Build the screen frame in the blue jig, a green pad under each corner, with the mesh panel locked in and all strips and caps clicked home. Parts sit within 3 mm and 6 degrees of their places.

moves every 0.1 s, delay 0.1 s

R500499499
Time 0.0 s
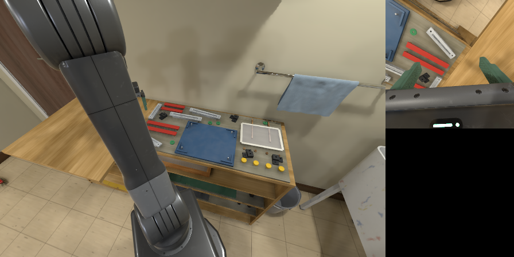C545 R434613387500600500407500463110e465511311

B501499494
R501500499 B504495479
B507491462
R502500501 B509488449
B509487445
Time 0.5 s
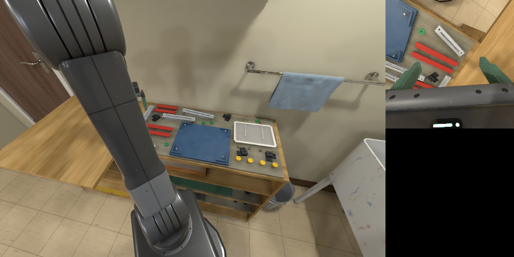C545 R434613387500600500407500463110e464511310

B509488450
B507491463
B503496481
hold
hold
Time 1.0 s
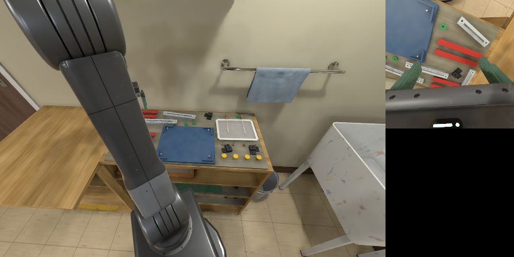C545 R434613387500600500407500463110e465511311

hold
hold
hold
hold
R501489499
R503478499500500500460
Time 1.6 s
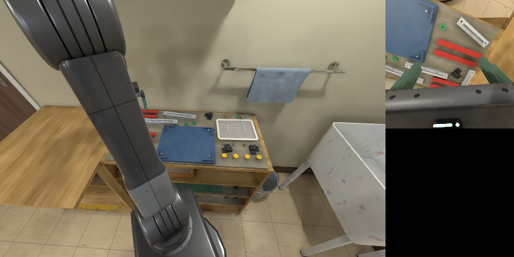C545 R434613387500600500407500463110e465511311

R508476494500501500460
R514482488500502500460
R519494484500503500460
R521507483500505500466
R516527486500507500500
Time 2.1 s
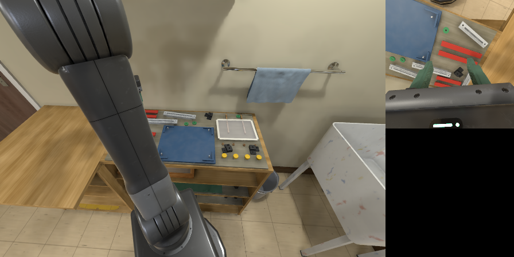C545 R440604383500600500406500466056e470509304

R510544490500509500500
R506554495500512500500
R504557498500513500500
R501560499500513500500
R499560499501514500500
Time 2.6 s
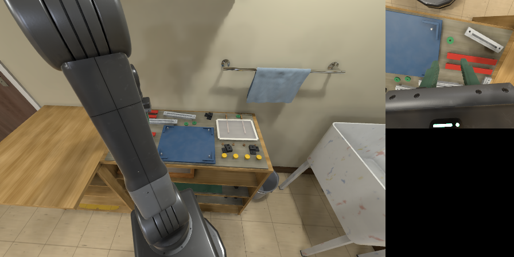C545 R445627379500600500401500484040e467511311

R498557499501512500500
R499551499500509500500
R500543499500507500500
R501535499501505501500
R501525499
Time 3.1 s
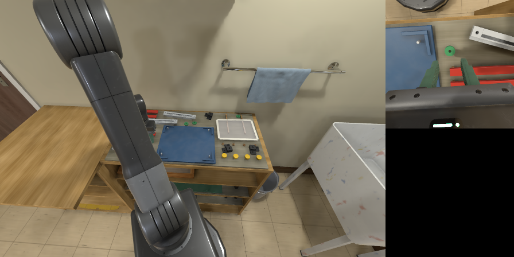C545 R445657378501600500400501504040e455520330

R501517498
R500508498500500500500
R500502499
hold
hold
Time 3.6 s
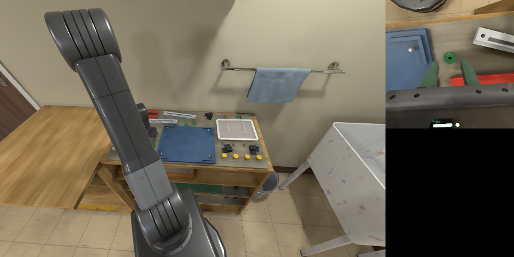C545 R445665378500600501400500506040e451524336

hold
hold
R501499499
hold
hold
R500499499
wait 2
R500510500
R500520500
R500519500
R500512500
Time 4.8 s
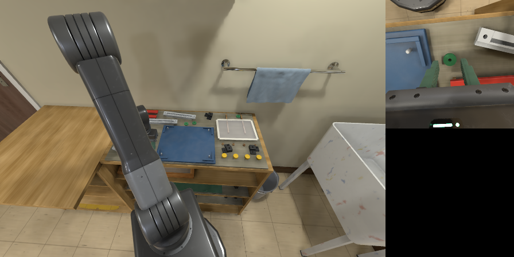C545 R444669378500600500400500506040e449527340

R501507499
R501504499500500500460
hold
hold
hold
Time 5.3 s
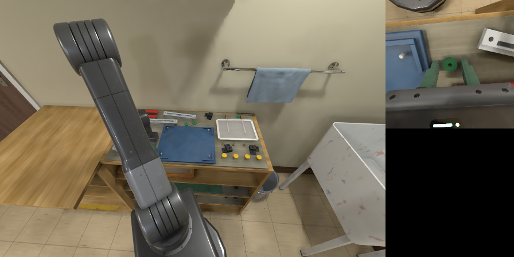C545 R445674378500600500400500506037e447530343

hold
hold
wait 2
R500487499
R501473498
R505465496
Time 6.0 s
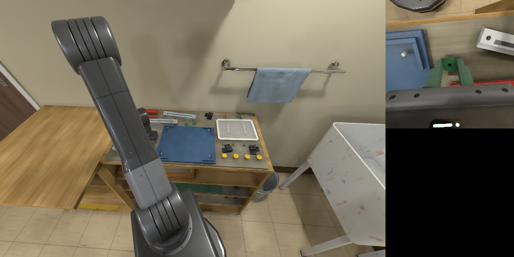C545 R445670378500600500400500506027e448528341

R512466494
R521476489
R529488483
R532500481
R530507482
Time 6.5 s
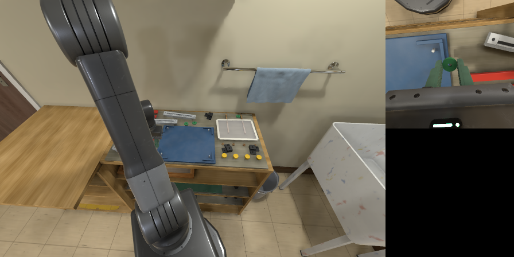C545 R455658373500600500400500506027e459518329

R519512489
R508513495
R502509498
hold
hold
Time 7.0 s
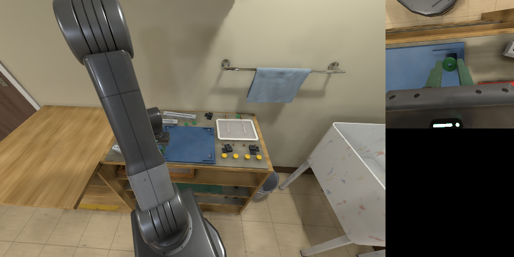C545 R462663368500600500400500506027e461519332

R500505501
R500510502501500500500
R500510501
R499507499
R500505498
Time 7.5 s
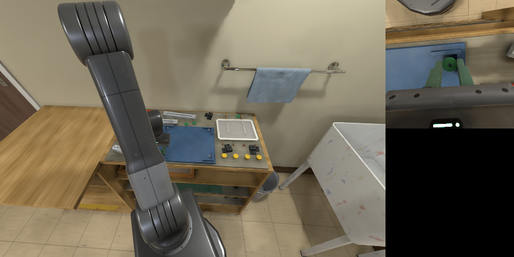C545 R461667369500600501400500506027e459521335

R501505499
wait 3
R500499499500500500515
R500499499500500500511
hold
hold
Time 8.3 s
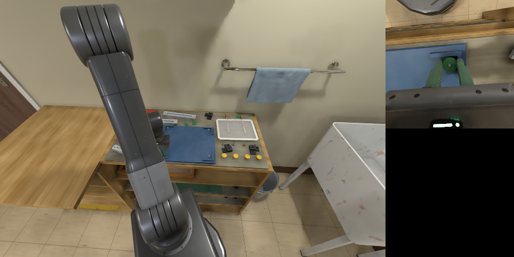C545 R462668369500600501400500506027e458523337

hold
hold
R500500499
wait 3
R500488499
R501476501
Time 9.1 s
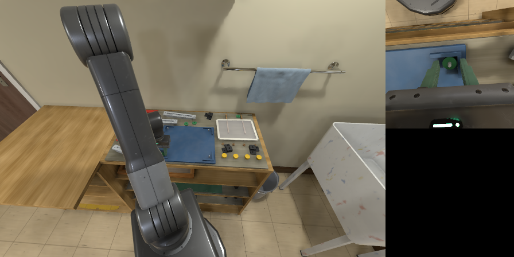C545 R461668369500600501400500506038e458523337

R506475511500500500500
R513481524
R520487540
R524492551
R526497556
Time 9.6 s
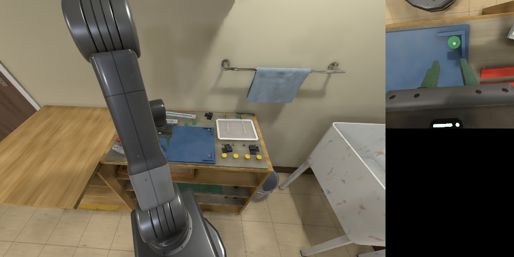C545 R466658379500600501400500506038e465519333

R526499556
R527500556
R529502556
R528505554
R524507550
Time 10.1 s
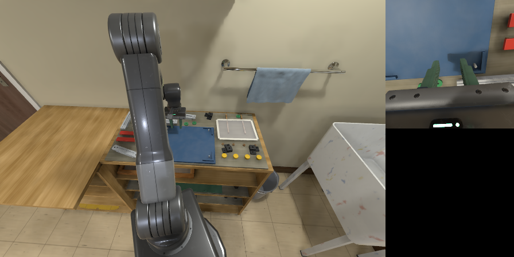C545 R481657410500600500400500506038e473529350

R520509542
R516512532
R510513518
R504511506
R501506501
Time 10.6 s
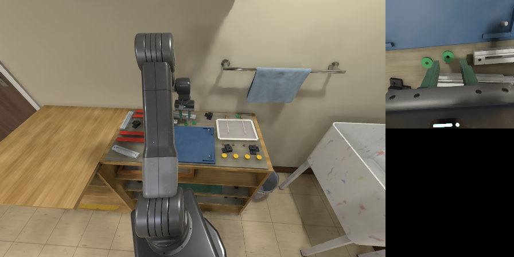C545 R491663430500600500400500506038e477541364

hold
R500499499500500500500
hold
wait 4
R499499498
hold
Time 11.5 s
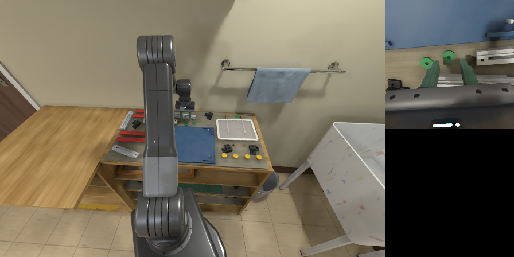C545 R491665431500600500400500506038e478542366

hold
hold
R501509499
R502518499
R501519499
R500512499
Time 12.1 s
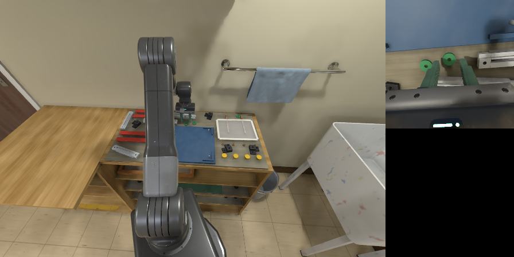C545 R492669430500600500400500506038e478544367

R499506498
R499503498500500500462
hold
hold
hold
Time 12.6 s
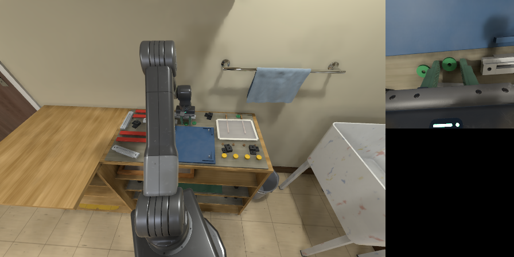C545 R492673430500600500400500506028e478546369

hold
hold
R500487499
R499475499
R494467496
R488465493
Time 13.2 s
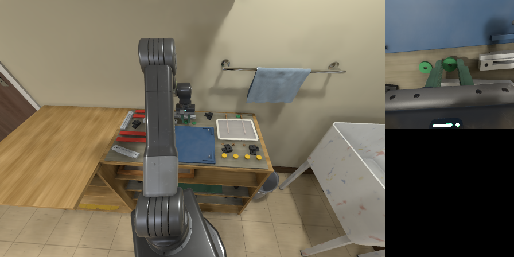C545 R491668430500600500400500506027e478543367

R478471488
R468482484
R459492479
R455499476500500500500
R460506478
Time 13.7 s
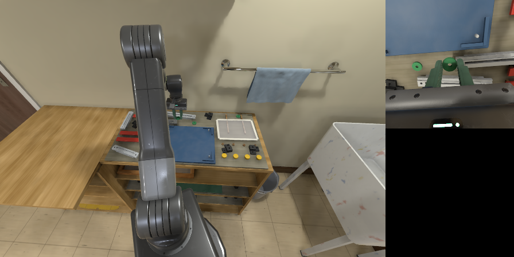C545 R478656423500600500400500506027e471534357

R469511483
R482513489
R493513495
R498508498
hold
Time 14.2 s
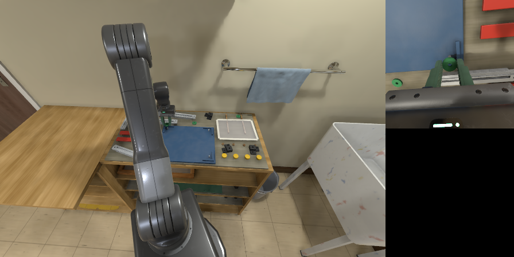C545 R464662416500600500400500506027e463534355

R500499499
hold
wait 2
R502506499
R503512499
R502511500
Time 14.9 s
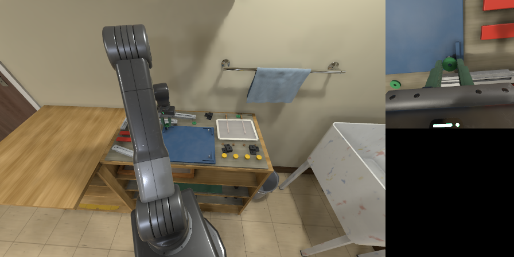C545 R464663416500600500400500506027e463535356

R500507500
R500505499
R500504499
R501504498
hold
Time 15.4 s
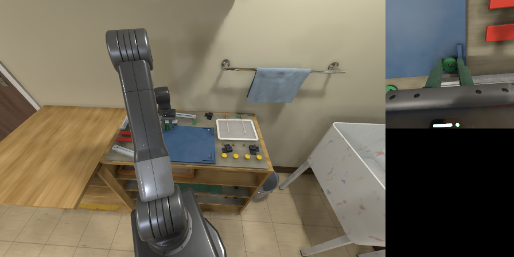C545 R464668416500600501400500506027e463537358

hold
hold
R501499499500500499514
R501499499500500499511
hold
hold
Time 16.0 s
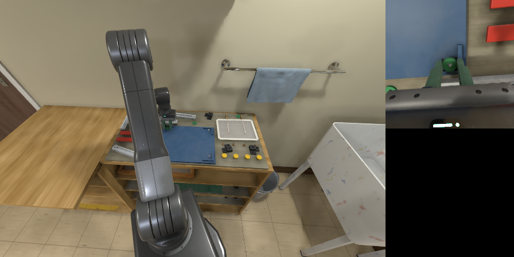C545 R465668416500600501400500506027e463537358

hold
hold
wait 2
R500488499
R502477501
R513477504500502500500
